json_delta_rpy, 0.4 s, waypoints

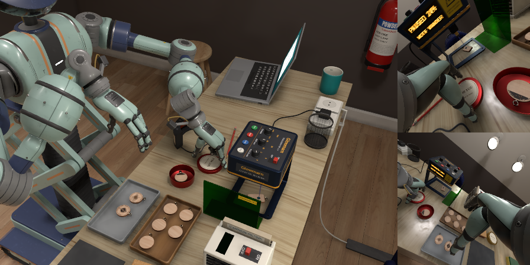R 490 -160 247, 0 0 -100, 100 0 0, 96, tips 15 -12 123, 21 106 124, 4 106 125, -13 107 122. L 622 70 20, 0 0 -100, -100 0 0, 70, tips 15 12 123, 16 -101 125, 7 -44 74, -10 -41 66. Camera 980 -737 862, -34 69 -63, 89 45 0

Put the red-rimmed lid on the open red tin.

{"right": {"position": {"x": 0.2, "y": 0.2, "z": 0.5}, "rotation": {"roll": 0.0, "pitch": -0.1, "yaw": 0.0}}, "left": {"position": {"x": 0.3, "y": -0.5, "z": -5.8}, "thumb": {"thumb_x": 0.1, "thumb_y": 0.0, "thumb_z": 0.1}, "index": {"index_x": -0.3, "index_y": -3.9, "index_z": -1.1}, "middle": {"middle_x": 0.0, "middle_y": 0.2, "middle_z": -0.4}, "ring": {"ring_x": 0.0, "ring_y": 0.1, "ring_z": -0.3}}}
